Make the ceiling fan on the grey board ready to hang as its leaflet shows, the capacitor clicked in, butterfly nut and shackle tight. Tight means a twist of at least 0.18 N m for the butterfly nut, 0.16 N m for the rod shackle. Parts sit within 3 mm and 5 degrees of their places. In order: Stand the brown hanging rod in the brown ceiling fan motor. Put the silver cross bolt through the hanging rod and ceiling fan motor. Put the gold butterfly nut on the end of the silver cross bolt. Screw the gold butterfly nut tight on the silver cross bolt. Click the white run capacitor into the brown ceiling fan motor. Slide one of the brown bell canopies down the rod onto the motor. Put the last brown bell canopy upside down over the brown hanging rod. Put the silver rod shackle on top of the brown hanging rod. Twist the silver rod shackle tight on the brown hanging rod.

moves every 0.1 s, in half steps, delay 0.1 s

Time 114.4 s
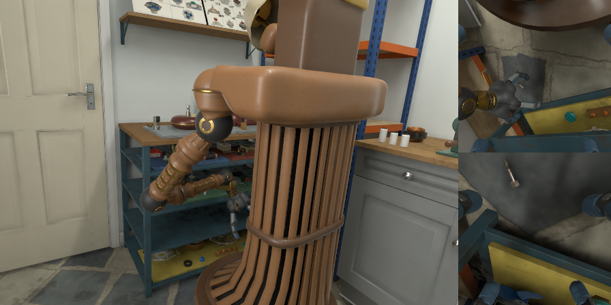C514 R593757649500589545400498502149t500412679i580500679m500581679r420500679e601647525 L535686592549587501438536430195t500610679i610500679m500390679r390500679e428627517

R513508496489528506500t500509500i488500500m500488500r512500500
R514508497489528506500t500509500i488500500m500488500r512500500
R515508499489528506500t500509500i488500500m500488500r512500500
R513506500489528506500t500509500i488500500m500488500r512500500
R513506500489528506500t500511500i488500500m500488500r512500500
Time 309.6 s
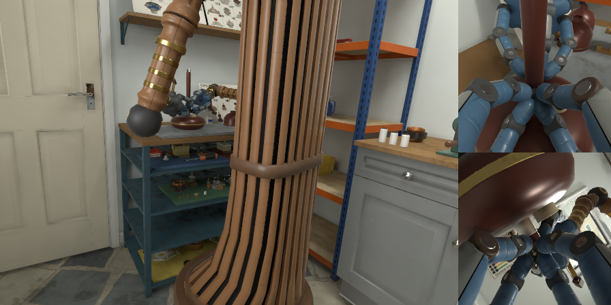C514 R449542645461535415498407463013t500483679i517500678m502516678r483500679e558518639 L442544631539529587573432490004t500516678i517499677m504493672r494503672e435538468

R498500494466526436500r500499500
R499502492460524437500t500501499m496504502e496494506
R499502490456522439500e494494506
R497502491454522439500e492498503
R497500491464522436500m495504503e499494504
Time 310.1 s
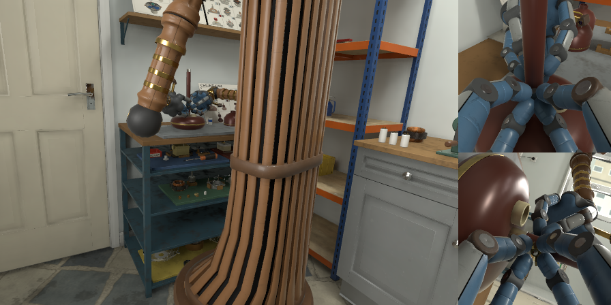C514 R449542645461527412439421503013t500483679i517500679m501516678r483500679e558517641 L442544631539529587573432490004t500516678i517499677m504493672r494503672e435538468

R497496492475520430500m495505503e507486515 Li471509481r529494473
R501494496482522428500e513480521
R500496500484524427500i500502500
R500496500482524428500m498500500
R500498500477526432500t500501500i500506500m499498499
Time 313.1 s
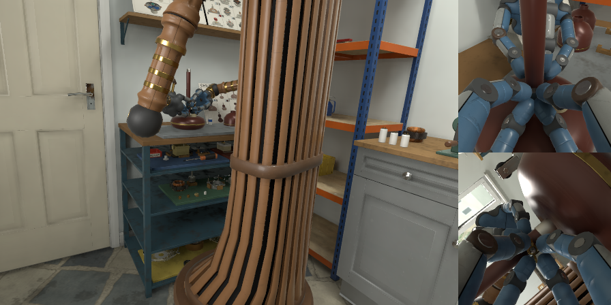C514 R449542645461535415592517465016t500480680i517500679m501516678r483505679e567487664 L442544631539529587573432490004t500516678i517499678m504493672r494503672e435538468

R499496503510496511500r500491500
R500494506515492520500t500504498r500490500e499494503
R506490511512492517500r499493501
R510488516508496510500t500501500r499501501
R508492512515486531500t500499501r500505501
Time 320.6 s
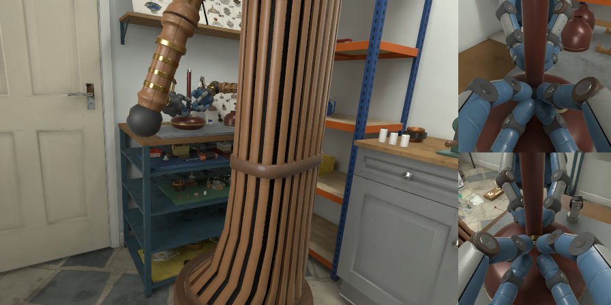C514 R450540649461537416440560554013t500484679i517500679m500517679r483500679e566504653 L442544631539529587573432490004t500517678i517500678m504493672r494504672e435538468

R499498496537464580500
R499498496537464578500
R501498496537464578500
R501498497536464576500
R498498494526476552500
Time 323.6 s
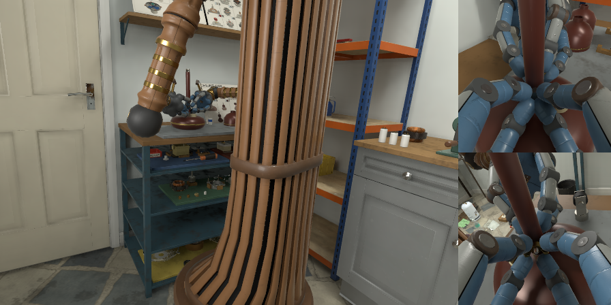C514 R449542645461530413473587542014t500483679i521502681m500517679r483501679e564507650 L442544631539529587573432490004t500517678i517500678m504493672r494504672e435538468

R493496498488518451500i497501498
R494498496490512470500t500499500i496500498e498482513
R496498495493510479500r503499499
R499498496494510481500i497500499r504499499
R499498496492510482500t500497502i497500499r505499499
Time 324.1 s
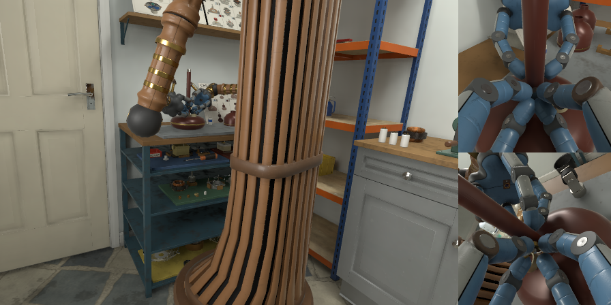C514 R448542645461535415511593534011t500485677i518501679m500517679r481500679e566502654 L442544631539529587573432490004t500517678i517500678m504493672r494504672e435538468

R499498496491508480500
R499498496483512470500t500496502i497500499r505498498 Lt500480488i473510482m497531469r526495478
R498498494473520456500t500496502
R497500492464522449500i496501498r505498497e492492507
R497500492459520448500r505497497e486492509
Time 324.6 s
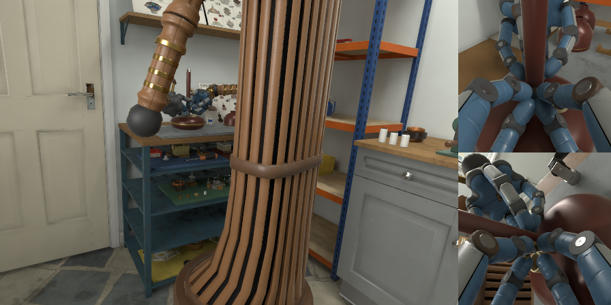C514 R448542645460532414543589513012t500485678i518499680m500517679r482502680e566501655 L442544631539529587573432490004t500517678i517500678m504493672r494504672e435538468

R497500492463518447500t500495503i495503498e486490509
R497498492468518443500i495505498r506493497e491486511
R497496492475520439500t500499500r507492497e500476519
R499496496483520436500t500502499i495507498r507491497e504464526
R502496499485520437500i496506498r506491497
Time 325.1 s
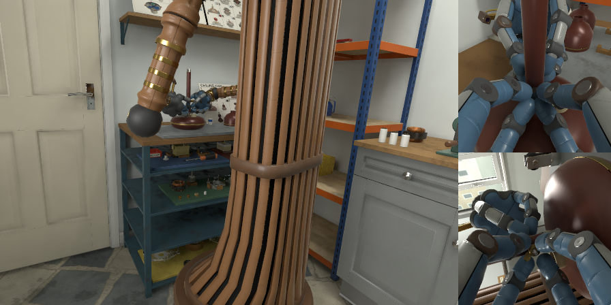C514 R448542645460528413582552479016t500481680i517498679m500517679r483504679e565497658 L442544631539529587573432490004t500517678i517500678m504493672r494504672e435538468

R502496499486520439500t500502499
R500498500490516459500i495509497
R500498500496508482500i494510497
R501498497501500502500r506484498 L501498497500500500500
Ri494511497r506487498
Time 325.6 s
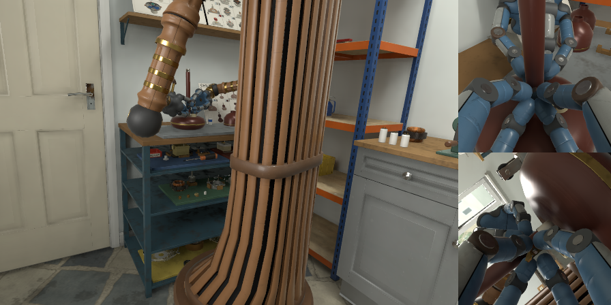C514 R448542645461535415592518465014t500483679i518494679m500517679r483507678e567489663 L442544631539529587573432490004t500517678i517500678m504493672r494504672e435538468

Ri494512497r505486498
R499498496i494513497r505485497
Ri494514497r505484497 Li473510483r526495477
Ri494514496r505483497
R499500498499502490500i494515496
R499502498496506482500i494516496r505482497
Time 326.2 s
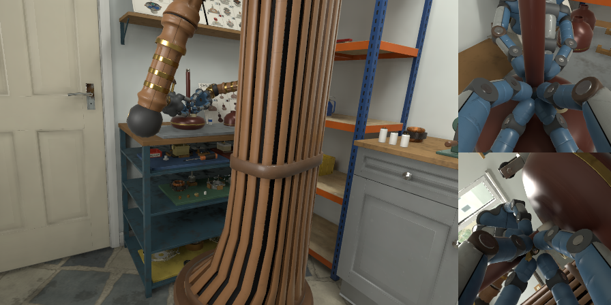C514 R448542645461534415592521466014t500483679i518494679m500517679r484507678e567490663 L442544631539529587573432490004t500517678i518500678m504493672r494504672e435538468

R499502496495508479500i494517496r505481497
R498500494492508477500i495517497r505480497 Lt500482489m497531470
R498500494495506485500i496518498
R498500494497504492500i496519498r506479496
Ri496520498r506478496 Lt500481489
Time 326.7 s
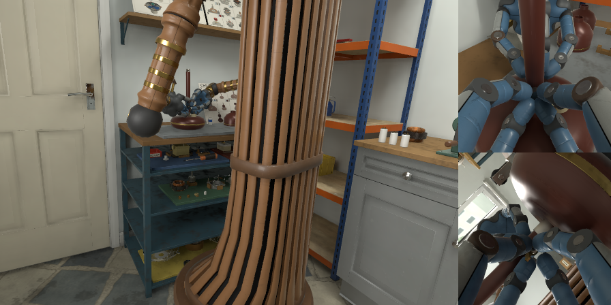C514 R448542646462537415592505461014t500483679i515495677m500517679r483506679e567487665 L442544631539529587573432490004t500517678i518500678m504493672r494504672e435538468

Rr506477496
Ri497521498r506476496
Ri497522498
Ri498523498r507475495 L501498496
Ri498524498r507474495
Ri498525498r507473495
Ri499526498
Rr508472494 Lt500482489i473507483m497530472r525496478
R498502494503494514500i499527498r508471494 Lt500491495i487504493m499516488r513497490
R497502492511484540500i500528498r508470494 Lt500501500i499500500m500499500r499500500
R497502491517478562500i500529498r508470493 Li501500500
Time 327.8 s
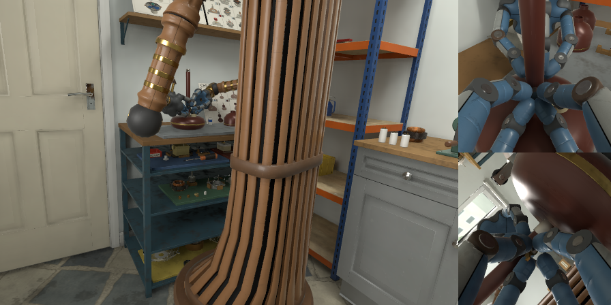C514 R448542646461536415592511463014t500483679i515495678m500517679r482505679e567488664 L442544631539529587573432490004t500518678i518500678m504493672r494504672e435538468

R496502489514476573500i500529498r508470493 Lt500502500i501500500m500498500r498500500
R496502487512478568500i501527498r508471492e476546472 L499500498t500502500i502501499m500498500r498500500
R496502487511482553500e477530482 Lt500503499i502501499m500497500r497500500
R497498492516488528500i502521499r509477493e491506497 L500498494t500504500i505501500m498492503r490498503
R502494499526494502500i500516498r508489494e508474516 L499496490i505501500m497489505r488497505
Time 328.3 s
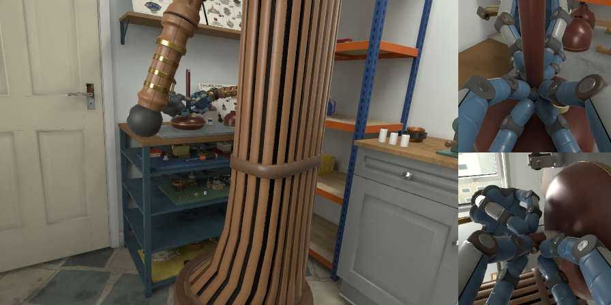C514 R448542646460525412573567486014t500483679i517512678m500517679r482484678e565499657 L442544631539529587573432490011t500521679i521500678m504490672r491505672e435538468

R508484516523500492500i500497501r501514502 L495492485i503500500m497489505r489497505
R510478522511500494500i500485502r499519503 L494490481i501500501m498492504r492498504
R513478525i499481502r499518502 L490488478m499495502r495498502
R516476528i499486501 L487484473
R515478527i499489500r500507500 L485484469m499498501
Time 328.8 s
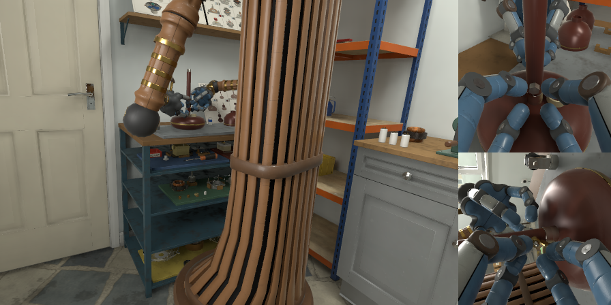C514 R449539650462538416573568497013t500484679i517512679m500517679r483493679e567493661 L440542627539529587573432490027t500524679i525500679m501477678r477501678e433537464

R511482521i500493500 L485484467
R509488514 L488484470
Ri500498500 L489486474
L494490483
L497496491
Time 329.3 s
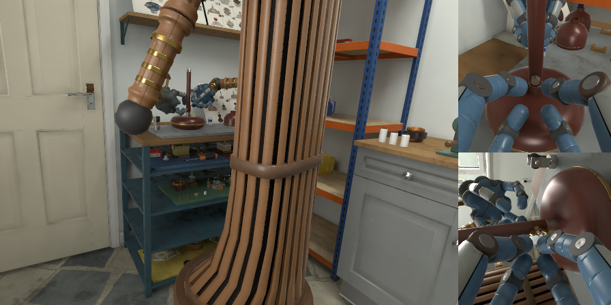C514 R452535656462538415573568497014t500483679i517501679m500517679r483500679e568490662 L436538620539529587573432490029t500524679i525500679m500476679r476500679e430535457

hold
hold
R502498499509494501500t500496500i503500500m500503500r497500500 L491484486
R507498502518486504500t500491500i509500500m500509500r491500500 L481468475
R510496505525480506500t500486500i514500500m500514500r486500500e486464522 L472456467
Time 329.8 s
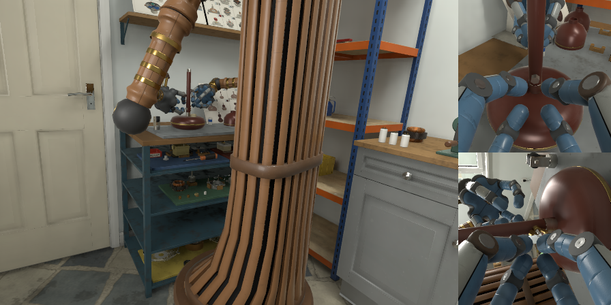C514 R453535656463539416573568500015t500482679i517500679m500517679r483500679e567490663 L435537618539529587573432490029t500524679i525500679m500476679r476500679e429534456

R513496508532474508500t500488500i513500500m500513500r487500500e486456526 L468450462
R517494513539466510500i509500500e484450527 L466448461
R519494513543462509500e482446527 L469452464
R519492513545458508500e482442527 L475462470
R520492515546454510500e482440527 L484472478
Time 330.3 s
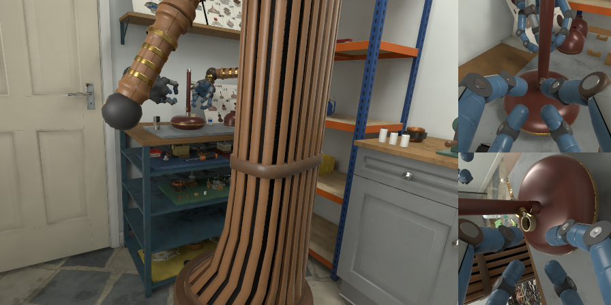C514 R457536659481563425562567541044t500468679i532500679m500532679r468500678e565478669 L427524609539529587573432490029t500524679i525500679m500476679r476500679e424530449

R518494517545452508500 L491486486
R518496517543452509500
R518496517542452507500
R521496518542450507500
R519496519542450505500e496446514 L501498497
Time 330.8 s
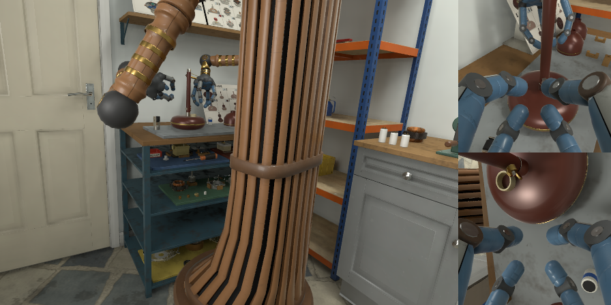C514 R463536665503589454526544586045t500467679i533500679m500532679r468500679e563463675 L424521606539529587573432490029t500524679i525500679m500476679r476500679e422529447

R519496519541450503500
R516496516541450503500
R515498514542450501500
R516498511542450501500e496454508
R514500510540450499500e494456506
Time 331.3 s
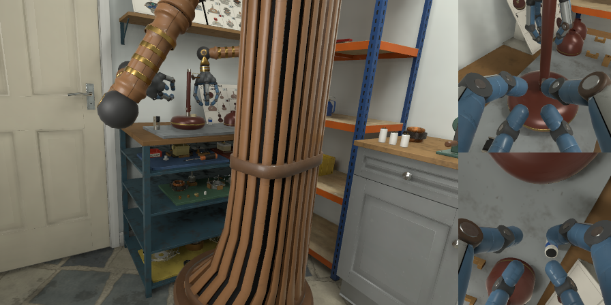C514 R468536672512599496479506598045t500467679i533500679m500532679r468500679e563450678 L424521606539529587573432490029t500524679i525500679m500476679r476500679e422529448

R512500511539454497500e491462505
R511500509537458498500e495468504
R508500506531464498500e492476503
R506502504525472498500e492482503
R504510507518480498500
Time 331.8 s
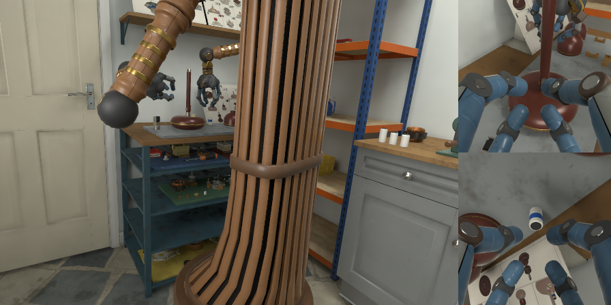C514 R471536676506594535440476576045t500467679i533500679m500532679r468500679e563440679 L424521606539529587573432490029t500524679i525500679m500476679r476500679e422529448

R506516506512486498500
R503510503508492499500
hold
hold
R501498497
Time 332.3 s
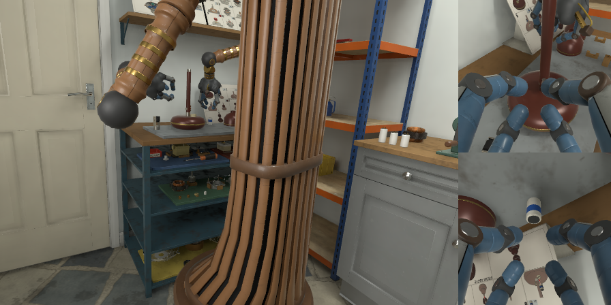C514 R472539679503589545431468566045t500467679i533500679m500532679r468500679e562439679 L424521606539529587573432490029t500524679i525500679m500476679r476500679e422529448

R501502497
R503516501
R504530507
R504546511e493524498
R503554514
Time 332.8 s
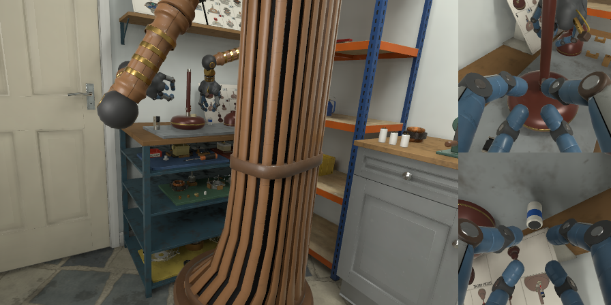C514 R472544680503589545432469566045t500467679i533500679m500532679r468500679e562442679 L424521606539529587573432490029t500524679i525500679m500476679r476500679e422529448

R502550512500500500500
R503546509
R504540511
R504536511
R503526509e497512499
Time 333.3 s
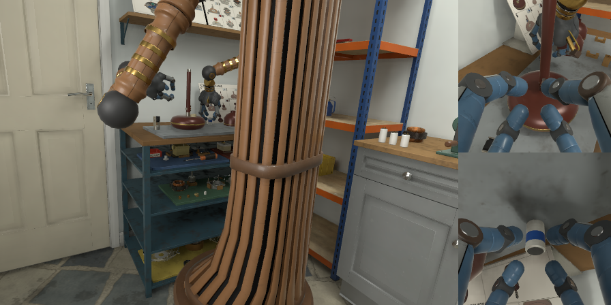C514 R473558684503589545432469566045t500467679i533500679m500532679r468500679e561450678 L424521606539529587573432490029t500524679i525500679m500476679r476500679e422529448

R501518504e496508499
R500508500e496506499
R501502497e498500501
Re498500501
hold
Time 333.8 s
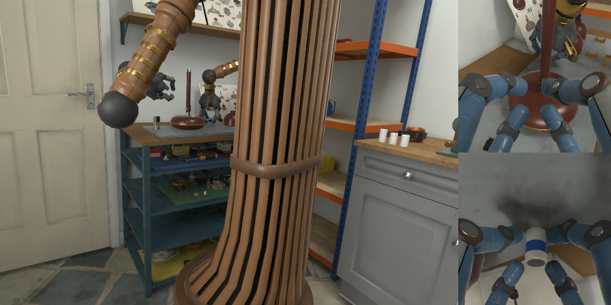C514 R473561685503589545432469566045t500467679i533500679m500532679r468500679e561452678 L424521606539529587573432490029t500524679i525500679m500476679r476500679e422529448

Rt500503500i497500500m500498500r502500500
Rt500505500i495500500m500496500r504500500
Rm500496500
Rt500505500i495500500m500495500r504500500
Rt500505500i495500500m500495500r504500500
Rt500505500i495500500m500495500r504500500
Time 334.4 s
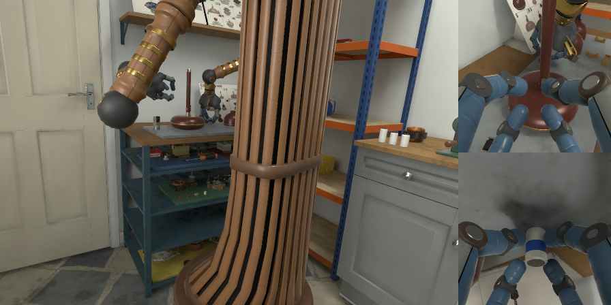C514 R473561685503589545432469566036t500473679i528500679m500528679r471500679e561452678 L424521606539529587573432490029t500524679i525500679m500476679r476500679e422529448

Rt500505500i495500500m500495500r505500500
Rt500505500i495500500m500495500r505500500
Rt500505500i494500500m500495500r505500500
Rt500499500i499500500m500500499r505500500
Rt500503498i495500497m500494497r504500498
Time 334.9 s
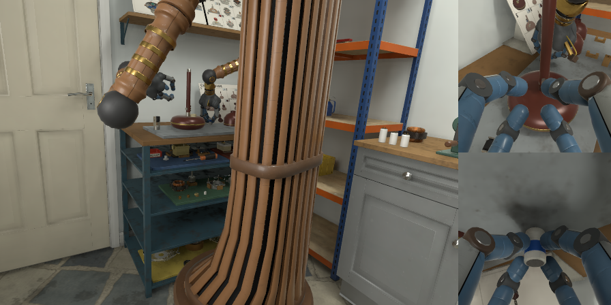C514 R473561685503589545432469566024t500479680i522500680m500524680r477500679e561452678 L424521606539529587573432490029t500524679i525500679m500476679r476500679e422529448

Rt500507496i490500494m500490494r508500495
Rt500510495i486500492m500486493r511500493
Ri487500493
Rt500508496m500488495r510501495
Ri488499494
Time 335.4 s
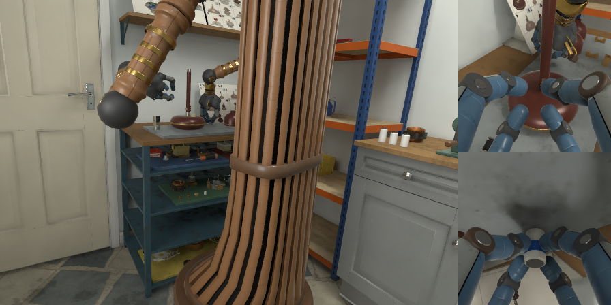C514 R473561685503589545432469566022t500480679i521500679m500522678r479499678e561452678 L424521606539529587573432490029t500524679i525500679m500476679r476500679e422529448

hold
hold
R501480497t500506497i491499496m500492496r506501497
R501460497
R501440497
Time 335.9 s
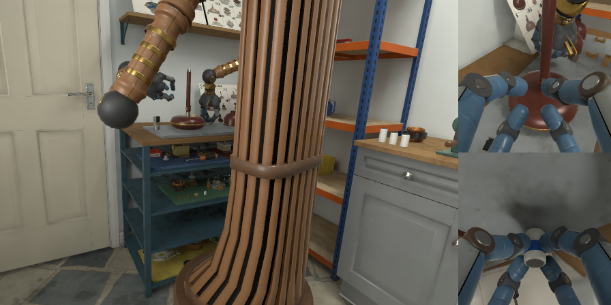C514 R473560685503589545432469566022t500480679i521500679m500522679r479499678e561451678 L424521606539529587573432490029t500524679i525500679m500476679r476500679e422529448

R500430494497496499500e504454505
R500436468492482494500e502442506
R501448441484464489500t500507496i489499494m500490495r509502496
R504468423478452484500
R507482413475444483500t500508496i487499494m500488495r510501495
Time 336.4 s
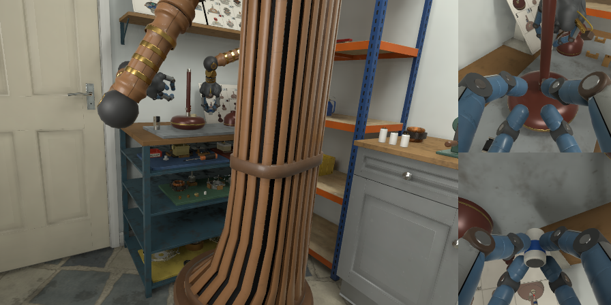C514 R473544678501592540422476557022t500480679i521500679m500522679r478499678e564438679 L424521606539529587573432490029t500524679i525500679m500476679r476500679e422528447

R507488407474440486500i488499494e498464501 Le497502505
R506486405475440487500e496464501
R501484403478438491500e492476501
R494482401482436498500e489484499
R480476401493436504500e477484501
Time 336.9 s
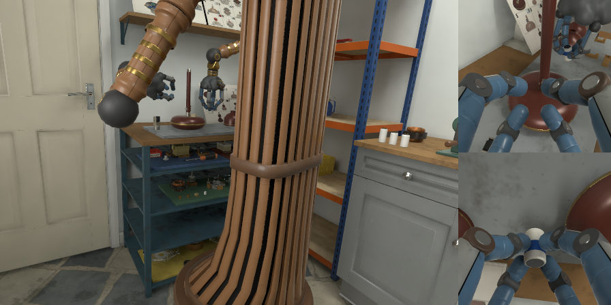C514 R474540653496598518400495508022t500480679i521500679m500522679r479499678e564429679 L424520606539529587573432490029t500524679i525500679m500476679r476500679e423528448

R461468410502442512500e467486503
R443464431507458521500e466500501
R430466456511478526500e472512503
R432478479507496527500e477528501
R446496495503508522500
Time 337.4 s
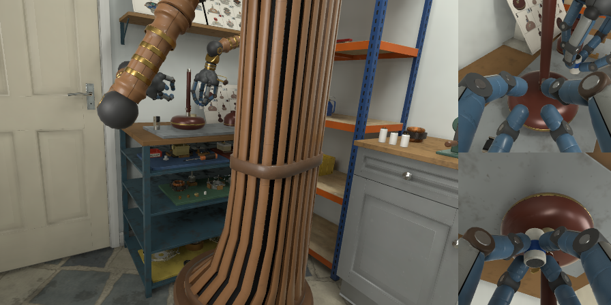C514 R462532633476596516408483464022t500480679i521500679m500522679r479499678e556427679 L424521606539529587573432490029t500524679i525500679m500476679r476500679e422529448

R469512502501508515500
R490522501
R500516500499502503500
R502504499501502502500
hold
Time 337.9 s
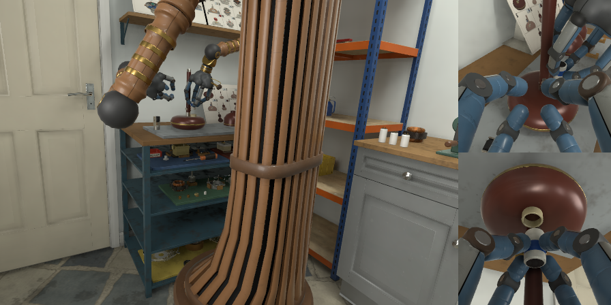C514 R453534632467593518409474468022t500480679i521500679m500522679r479499678e554435679 L424521606539529587573432490029t500524679i525500679m500476679r476500679e422529448

hold
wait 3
R502500499
Ri487499493m499489494r509502495
hold
hold
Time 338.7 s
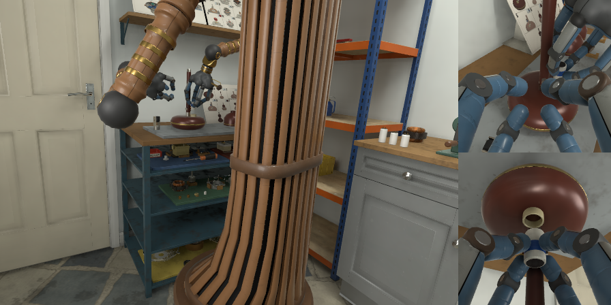C514 R453534633466592519409473468022t500480679i521500679m500522679r479499678e555436679 L424521606539529587573432490029t500524679i525500679m500476679r476500679e422529448

R501500497
R502506499
R503510501
R503510501
R502510499501502502500
